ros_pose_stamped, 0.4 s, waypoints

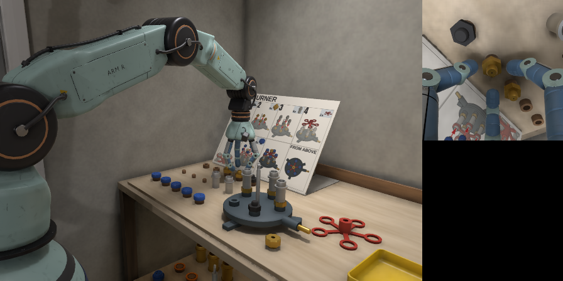R 627 167 61, -1 0 -100, -41 91 0, 40, tips 0 -28 147, 24 14 146, -24 14 147. Camera -91 -538 379, 63 74 -23, 76 -65 0
pose: {position: {x: 0.6268, y: 0.1666, z: 0.0610}, orientation: {x: 0.208, y: -0.978, z: 0.000, w: 0.004}}
gripper: {position: 0.0396}
thumb: {thumb_x: 0.0000, thumb_y: -0.0281, thumb_z: 0.1469}
index: {index_x: 0.0237, index_y: 0.0137, index_z: 0.1464}
middle: {middle_x: -0.0242, middle_y: 0.0141, middle_z: 0.1465}

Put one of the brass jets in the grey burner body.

pose: {position: {x: 0.6269, y: 0.1663, z: 0.0339}, orientation: {x: 0.208, y: -0.978, z: 0.000, w: 0.004}}
gripper: {position: 0.0335}
thumb: {thumb_x: 0.0000, thumb_y: -0.0258, thumb_z: 0.1469}
index: {index_x: 0.0217, index_y: 0.0127, index_z: 0.1464}
middle: {middle_x: -0.0222, middle_y: 0.0132, middle_z: 0.1465}
